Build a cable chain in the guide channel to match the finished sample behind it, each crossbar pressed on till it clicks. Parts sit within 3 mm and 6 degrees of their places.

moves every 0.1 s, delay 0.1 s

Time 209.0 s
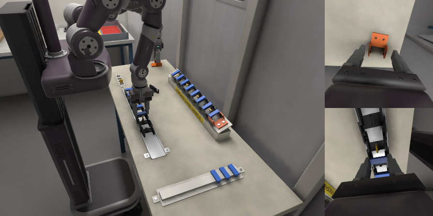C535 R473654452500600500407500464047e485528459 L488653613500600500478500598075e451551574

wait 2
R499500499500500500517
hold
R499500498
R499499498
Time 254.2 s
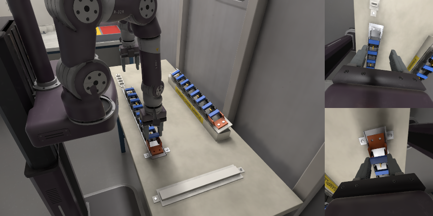C535 R489650410500600500406500465047e479524400 L455625514500600500593500536064e443501498

hold
hold
R499500499
R499501499
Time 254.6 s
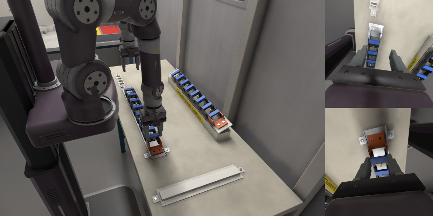C535 R489650411500600500406500465047e479524400 L455625514500600500593500536064e443501498

R500502499
R500502500
hold
R499501499
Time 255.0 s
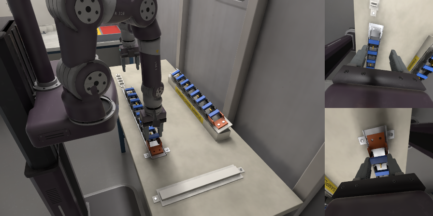C535 R489651411500600500406500465047e479525401 L455625514500600500593500536064e443501498

R499503498
R499503498
R500503499
R500503499
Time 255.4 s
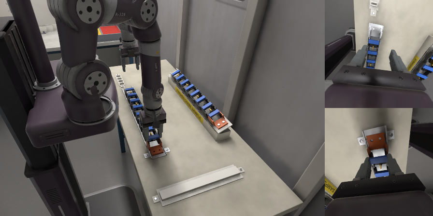C535 R489652411500600500406500465047e479526401 L455625514500600500593500536064e443501498

R500503499
R500503499
R499504499
R499504499
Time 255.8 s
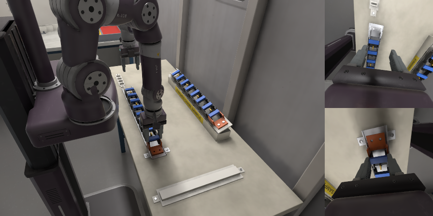C535 R489654411500600500406500465047e480528402 L455625514500600500593500536064e443501498

R500499499
hold
hold
R499500499
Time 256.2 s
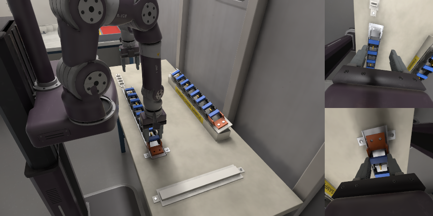C535 R489654411500600500406500465047e480528402 L455625514500600500593500536064e443501498

hold
hold
R500500499500500500517
hold
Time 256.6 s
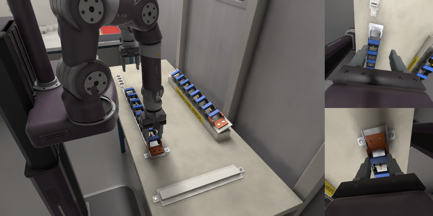C535 R489654411500600500406500465047e480528402 L455625514500600500593500536064e443501498

hold
hold
R499498499
R499492499
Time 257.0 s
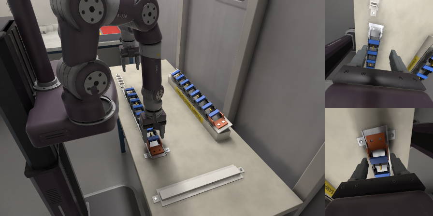C535 R489654411500600500406500465064e480528402 L455625514500600500593500536064e443501498

R500484500
R500472501
R498460502
R497451510
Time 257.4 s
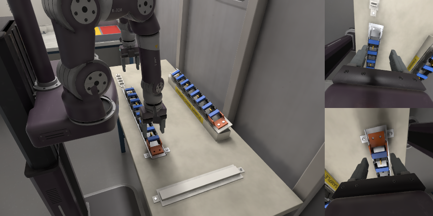C535 R489645411500600500406500465064e478522400 L455625514500600500593500536064e443501498

R497446520e483457496 Le500500499
R496459531
R494481540
R494495537
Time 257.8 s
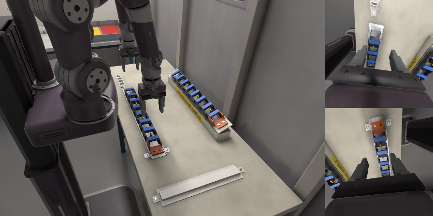C535 R487626424501600500406501465064e469506399 L454625514500600500593500536064e443501498

R496498526
R498499513
hold
hold
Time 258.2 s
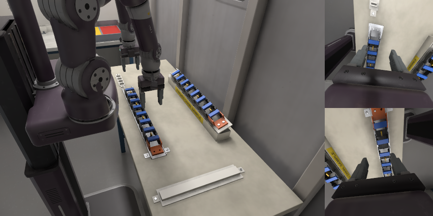C535 R486625432500600500406500465064e469507403 L455625514500600500593500536064e442501498

hold
hold
hold
hold
